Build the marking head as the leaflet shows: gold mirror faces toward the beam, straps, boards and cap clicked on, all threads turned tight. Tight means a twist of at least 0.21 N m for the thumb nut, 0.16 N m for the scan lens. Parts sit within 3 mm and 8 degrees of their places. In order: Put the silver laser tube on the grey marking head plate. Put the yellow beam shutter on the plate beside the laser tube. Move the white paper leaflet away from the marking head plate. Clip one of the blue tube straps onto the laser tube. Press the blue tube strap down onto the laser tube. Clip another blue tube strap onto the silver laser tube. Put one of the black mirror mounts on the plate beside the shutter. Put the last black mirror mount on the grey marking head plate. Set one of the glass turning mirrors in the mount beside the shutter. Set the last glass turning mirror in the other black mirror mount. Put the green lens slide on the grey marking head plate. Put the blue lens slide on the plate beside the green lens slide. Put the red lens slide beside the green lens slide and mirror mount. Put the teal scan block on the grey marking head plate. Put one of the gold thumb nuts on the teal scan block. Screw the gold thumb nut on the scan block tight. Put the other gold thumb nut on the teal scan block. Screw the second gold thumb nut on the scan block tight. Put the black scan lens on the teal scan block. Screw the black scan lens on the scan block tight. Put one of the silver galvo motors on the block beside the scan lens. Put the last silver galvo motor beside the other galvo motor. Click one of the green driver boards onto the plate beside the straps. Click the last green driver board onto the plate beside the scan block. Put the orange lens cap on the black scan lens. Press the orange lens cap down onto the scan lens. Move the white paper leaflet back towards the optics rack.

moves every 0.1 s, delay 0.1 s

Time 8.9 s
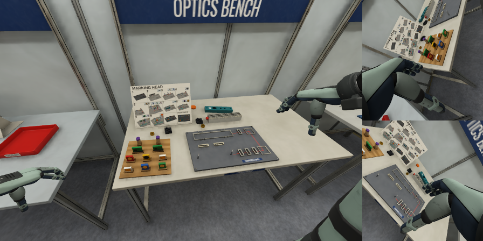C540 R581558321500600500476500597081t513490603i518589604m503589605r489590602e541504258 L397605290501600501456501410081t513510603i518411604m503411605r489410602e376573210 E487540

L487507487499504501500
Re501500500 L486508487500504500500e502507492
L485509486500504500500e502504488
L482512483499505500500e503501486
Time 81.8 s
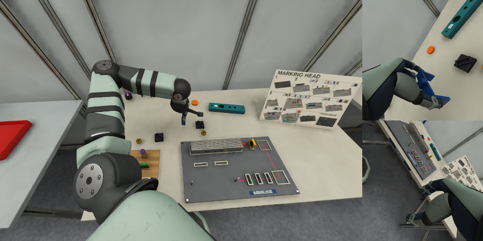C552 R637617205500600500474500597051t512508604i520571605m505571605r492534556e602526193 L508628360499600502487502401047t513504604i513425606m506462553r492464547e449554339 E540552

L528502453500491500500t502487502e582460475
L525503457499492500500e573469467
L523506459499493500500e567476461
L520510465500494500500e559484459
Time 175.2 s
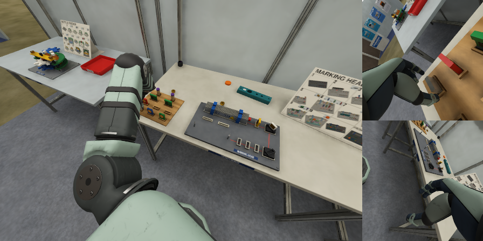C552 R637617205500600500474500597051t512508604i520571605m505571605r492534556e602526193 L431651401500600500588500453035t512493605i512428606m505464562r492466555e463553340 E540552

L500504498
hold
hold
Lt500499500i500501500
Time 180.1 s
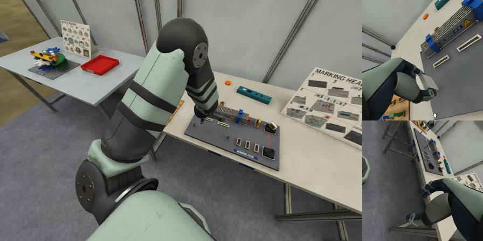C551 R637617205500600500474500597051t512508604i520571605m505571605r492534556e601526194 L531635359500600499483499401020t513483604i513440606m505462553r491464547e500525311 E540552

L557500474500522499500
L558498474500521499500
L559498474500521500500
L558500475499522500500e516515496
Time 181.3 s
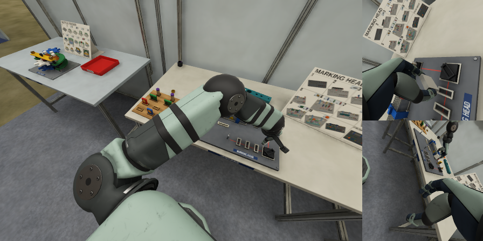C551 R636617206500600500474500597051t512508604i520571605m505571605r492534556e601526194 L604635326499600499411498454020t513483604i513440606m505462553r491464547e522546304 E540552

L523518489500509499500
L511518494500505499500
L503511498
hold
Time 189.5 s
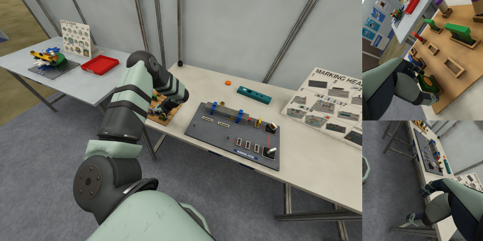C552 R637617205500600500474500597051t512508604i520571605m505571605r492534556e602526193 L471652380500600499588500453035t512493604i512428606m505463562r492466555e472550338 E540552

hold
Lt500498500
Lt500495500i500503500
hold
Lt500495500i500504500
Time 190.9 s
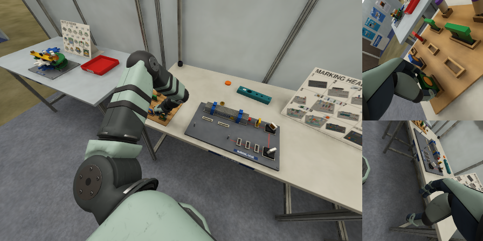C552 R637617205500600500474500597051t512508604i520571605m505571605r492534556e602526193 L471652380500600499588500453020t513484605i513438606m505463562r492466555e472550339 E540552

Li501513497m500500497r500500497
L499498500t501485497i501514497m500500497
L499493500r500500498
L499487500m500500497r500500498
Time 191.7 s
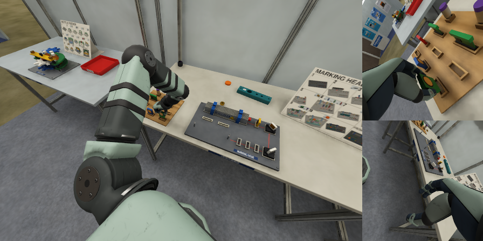C552 R637617205500600500474500597051t512508604i520571605m505571605r492534556e602526193 L471645380500600500588500453019t513483604i513439605m505463555r492466550e471545337 E540552

hold
Lm500499498r500499499
L499498499
L502489498501501500500
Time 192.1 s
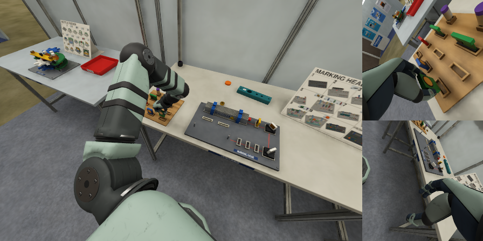C552 R637617205500600500474500597051t512508604i520571605m505571605r492534556e602526193 L471644380500600499588500453019t513483604i513439605m505463553r492466549e471544337 E540552

L508478495501504500500
L523473490500509500500r500499499
L538474484500514500500
L548483478500518500500
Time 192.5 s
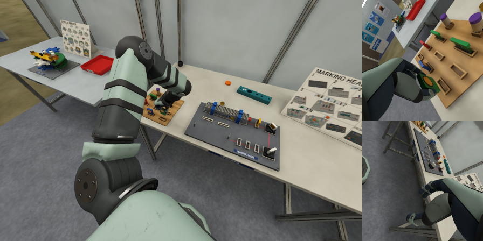C552 R637617205500600500474500597051t512508604i520571605m505571605r492534556e602526193 L476637378500600500585500448019t513483604i513439605m505462552r492465548e471538334 E540552

L552492475500520500500
L556498476499521500500
L558500478500522500500
L558502477500522500500
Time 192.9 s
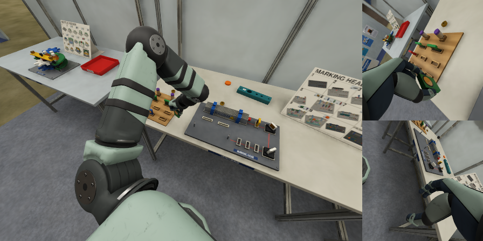C552 R637617205500600500474500597051t512508604i520571605m505571605r492534556e602526194 L498632369499600500567500426019t513483604i513439605m505462552r492464547e482533328 E540552

L559501476500522500500e532504487
L559499475500522499500e530504485
L558499474499522499500
L556501475499522500500
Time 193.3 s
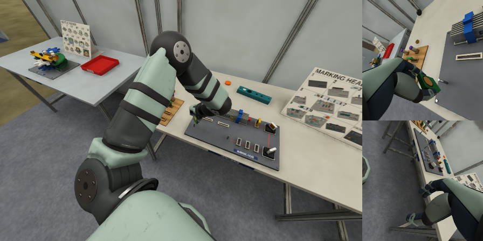C552 R637617205500600500474500597051t512508604i520571605m505571605r492534556e601526194 L524632359499600500540501408019t513483604i513439605m505462552r492464547e496533322 E540552

L555502477500522500500
L555501478500522499500
L555499478500522499500
L557498477500522499500
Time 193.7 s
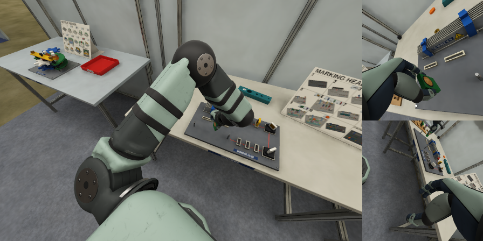C551 R636617205500600500474500597051t512508604i520571605m505571605r492534556e601526194 L548633349499600500508500400019t513483604i513439605m505462552r492464547e507535314 E540552

L558498477500522500500
L556501476500521500500
L552506477500519499500
L544515480500517499500
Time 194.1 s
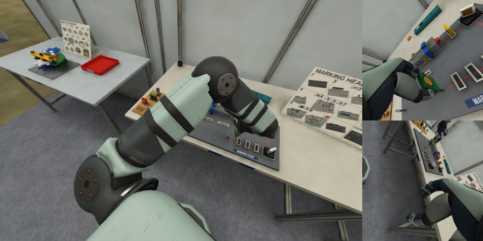C551 R636617205500600500474500597051t512508604i520571605m505571605r492534556e601526194 L573633340499600500476500403019t513483604i513439605m505462552r492464547e517539306 E540552

L535522485500514499500e517533498
L520524491500508499500e512532503
L506522498e507525504
L500512500e503515503
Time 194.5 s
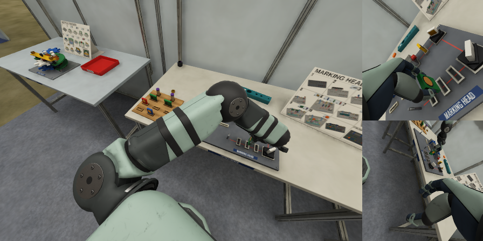C551 R636617206500600500474500597051t512508604i520571605m505571605r492534556e601526194 L588641333499600500458500409019t513483604i513439605m505462552r492464547e524551304 E540552

hold
L498499500
hold
hold
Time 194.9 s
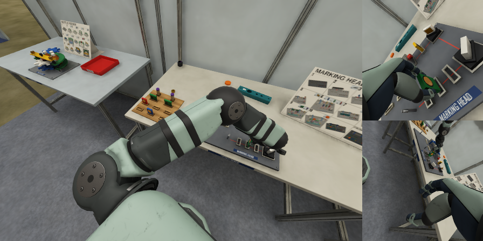C551 R636617205500600500474500597051t512508604i520571605m505571605r492534556e601526194 L589645333500600500458500409019t513483604i513439605m505462552r492464547e525554304 E540552

hold
hold
L497499500
hold
hold
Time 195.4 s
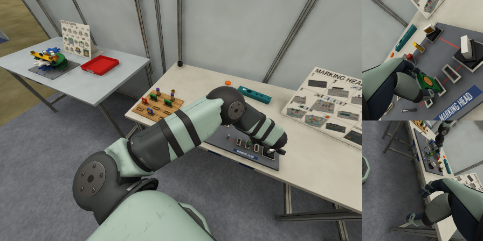C551 R636617206500600500474500597051t512508604i520571605m505571605r492534556e601526194 L589645333499600500458500409019t513483604i513439605m505462552r492464547e525554304 E540552

hold
L499500500
L499502501
L499505500500501500500e501510504
L498507500e500513507
L498510500500500500500e501515505
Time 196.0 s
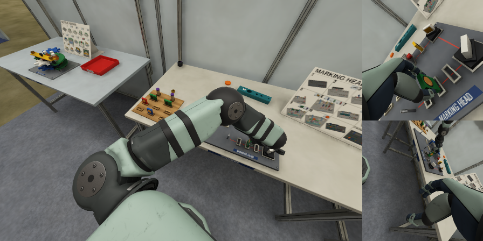C551 R636617206500600500474500597051t512508604i520571605m505571605r492534556e601526194 L589646333499600500457500410019t513483604i513439605m505462552r492464547e524555305 E540552

L498512501
L498507500
hold
hold
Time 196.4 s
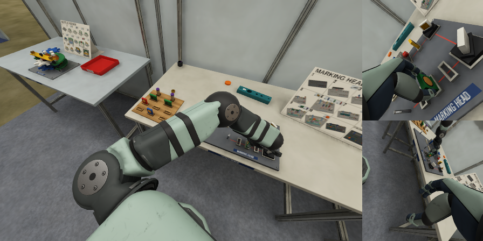C551 R636617205500600500474500597051t512508604i520571605m505571605r492534556e601526194 L589650333499600500457500410019t513483604i513439605m505462552r492464547e525559307 E540552

hold
Lt501489498i501510498r500499500
Lt500496499i500504499r500499500
L499500500t500501500i500499500r500501500
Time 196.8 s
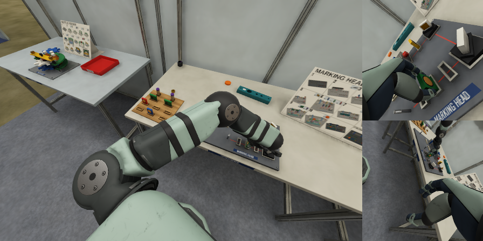C551 R636617206500600500474500597051t512508604i520571605m505571605r492534556e601526194 L589650333499600500457500410020t513483604i513439605m505462552r492464547e525559307 E540552

Lr500501500
Lt500501500i500499500
L498498500
L498492500t500503500i500497500
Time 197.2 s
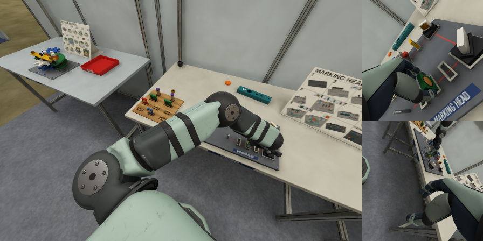C551 R636617206500600500474500597051t512508604i520571605m505571605r492534556e601526194 L589650333499600500457500410022t513484605i512437605m505462552r492465547e525560307 E540552

L497483500t500506500i500494500m500501503r500501502
L491473503500498500500t500508500i500492500m500501505r500501504
L483469507500495500500r500500505
L472476513500491500500m500500505r500501505
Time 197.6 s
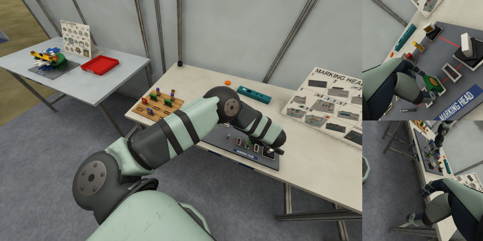C551 R636617205500600500474500597051t512508604i520571605m505571605r492534556e601526194 L587644334499600500458500409030t513490605i512431605m505463555r492466549e523554308 E540552

L461487517500488500500m500500505r500501504
L456495518500486500500m500500504
L455498517500486500500m500500503
L450499520500484500500r500500501
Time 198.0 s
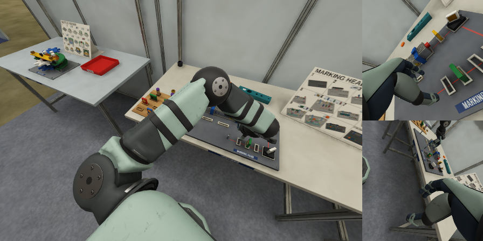C551 R636617206500600500474500597051t512508604i520571605m505571605r492534556e601526194 L573637340500600500473500404035t513493604i512429605m505463561r492467555e515546314 E540552

L445499523500483500500
L441498523500482500500e471495523
L440498522500482500500
L441497522500481500500
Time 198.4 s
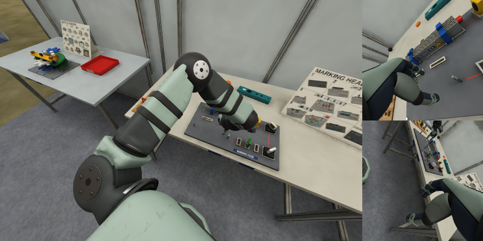C551 R636617205500600500474500597051t512508604i520571605m505571605r492534556e601526194 L551637349500600500497500400035t513493604i512429605m505463562r492467555e504543322 E540552

L443497522500481501500
L443498523500482501500
L441499525500482500500
L440500527500481500500
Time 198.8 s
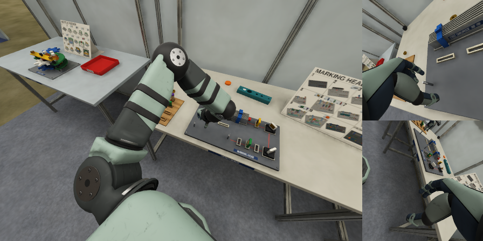C552 R637617205500600500474500597051t512508604i520571605m505571605r492534556e601526194 L527636359499600500524500403035t513493604i512429605m505463562r492467555e491540329 E540552

L441500527500481500500e469497509
L442499526500482500500e470496506
L443498525500482500500e468499506
L442498524500482500500e467503507
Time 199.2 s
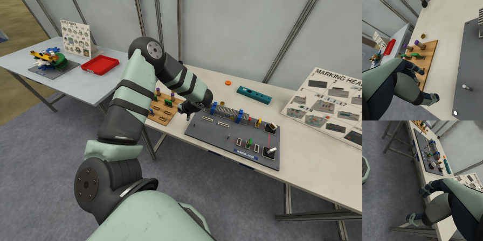C552 R637617205500600500474500597051t512508604i520571605m505571605r492534556e602526193 L503636370500600500550500413035t513493604i512429605m505463562r492467555e477539333 E540552

L441499523500482500500e467505506
L446500521500484500500e472506504
L453501519500486501500e478507503
L460500517501488501500e483507503
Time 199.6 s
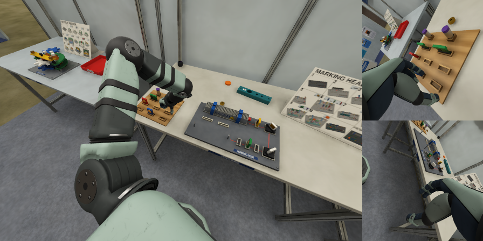C552 R637617205500600500474500597051t512508604i520571605m505571605r492534556e602526193 L479636380500600499570499429035t513493604i512429605m505463562r492467555e462540336 E540552

L465500514501489500500
L467501513500490500500
L468502513500490500500
L469502512500490500500
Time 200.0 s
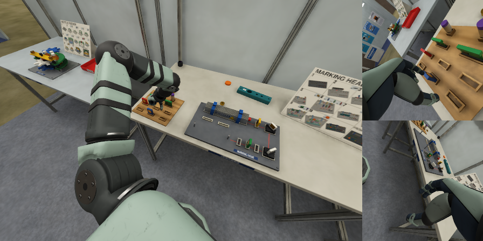C552 R637617205500600500474500597051t512508604i520571605m505571605r492534556e602526193 L463637386500600500581500441035t513493604i512429605m505463562r492467555e455543336 E540552

L471502511500491500500
L480506508501494500500
L490511503501497500500
L497508501
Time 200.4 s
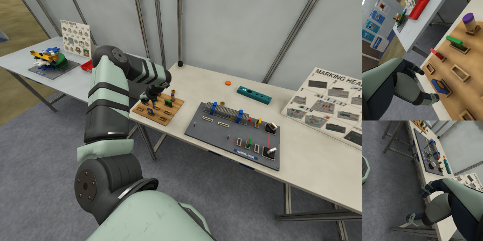C552 R637617205500600500474500597051t512508604i520571605m505571605r492534556e602526193 L452638391500600500588500452035t513493604i512429605m505463562r492467555e452546337 E540552

L499503500
hold
hold
hold
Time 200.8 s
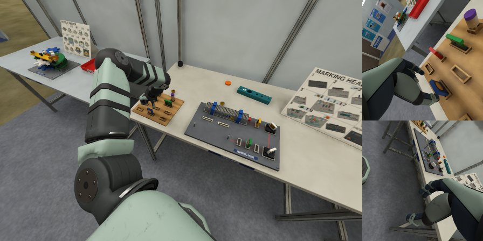C552 R637617205500600500474500597051t512508604i520571605m505571605r492534556e602526193 L451641392500600500588500453035t513493604i512429605m505463562r492467555e452548338 E540552

L500499499
L501499498
hold
L500499498
L500499499
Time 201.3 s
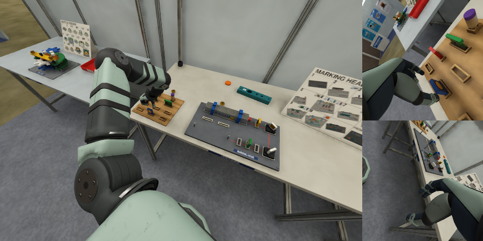C552 R637617205500600500474500597051t512508604i520571605m505571605r492534556e602526193 L452641391500600500588500453035t513493604i512429605m505463562r492467555e452548338 E540552

hold
hold
L499510497
L499521496499499500500
L499525498
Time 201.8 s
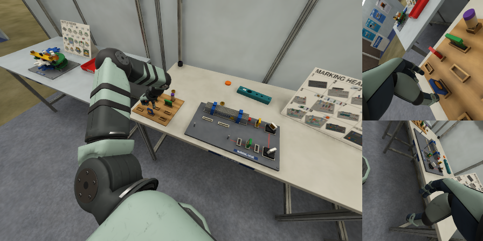C552 R637617205500600500474500597051t512508604i520571605m505571605r492534556e602526193 L452642391500600500588500453035t513493604i512429605m505463562r492467555e453548338 E540552

L499522501500500500500
L498513501
hold
L499499499
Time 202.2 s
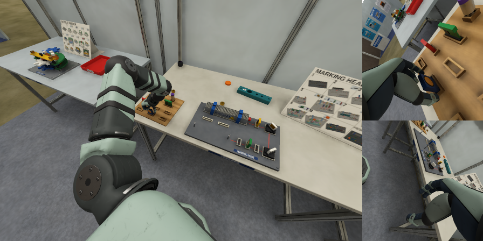C552 R637617205500600500474500597051t512508604i520571605m505571605r492534556e602526193 L452651391500600499588500453035t513493604i512429605m505463562r492467555e455554340 E540552

hold
Lt500498500i500501500
L499501499t500495500i500505500
L498503498
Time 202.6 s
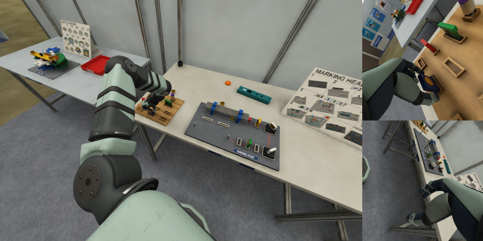C552 R637617205500600500474500597051t512508604i520571605m505571605r492534556e602526193 L452651391500600500588500453034t513492604i512429605m505463562r492467555e455554340 E540552

Lt500495500i500505500
Lt500496500i500505500
L499500499t500496500i500505500
Lt500496500i500505500
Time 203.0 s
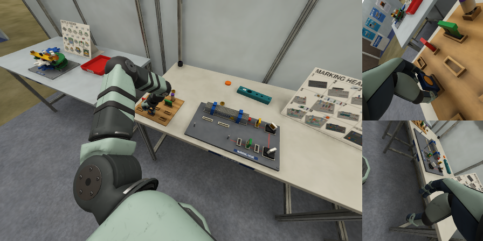C552 R637617205500600500474500597051t512508604i520571605m505571605r492534556e602526193 L451652391500600500588500453025t513487604i512436605m505463562r492467555e455554340 E540552

Lt500496500i500506500
Lt500496500i500503500
Lt500497499i501504499
Lt500492498i501509498m500500498r500499498
Lt501487497i502514496m500500497r500500497
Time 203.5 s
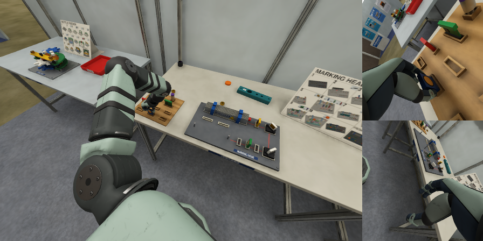C552 R637617205500600500474500597051t512508604i520571605m505571605r492534556e602526193 L451652391500600500588500453021t513484605i512439606m505463562r492467555e455555340 E540552

Lt501486498i502514497
Li502514497m500500497r500500498
L500498499t501486497r500500498
L500493499m500500497r500500498
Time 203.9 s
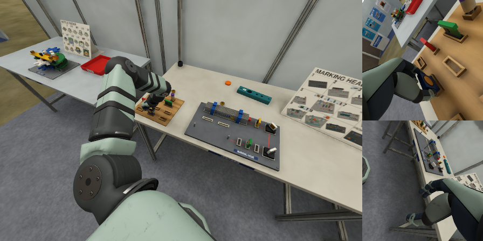C552 R637617205500600500474500597051t512508604i520571605m505571605r492534556e602526193 L451652391500600500588500453019t513483604i513440605m505463559r492466552e455555340 E540552

L500486500r500500498
L499481499
L498481498m500500498r500500498
L499488499
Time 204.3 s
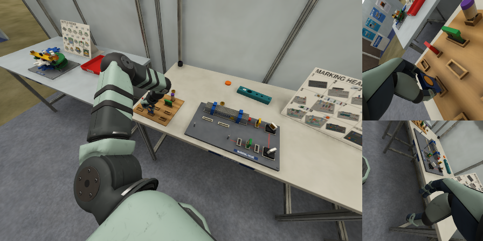C552 R637617205500600500474500597051t512508604i520571605m505571605r492534556e602526193 L451646390500600500588500453019t513483604i513440605m505463556r492466550e454551339 E540552

L499495500
Lm500500498r500499499
hold
hold
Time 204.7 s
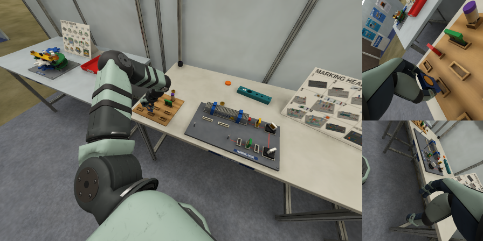C552 R637617205500600500474500597051t512508604i520571605m505571605r492534556e602526193 L451644391500600500588500453019t513483604i513440605m505463554r492466548e453550338 E540552

hold
Lt502487497m500499499r500499499
hold
hold
L501488498500501500500
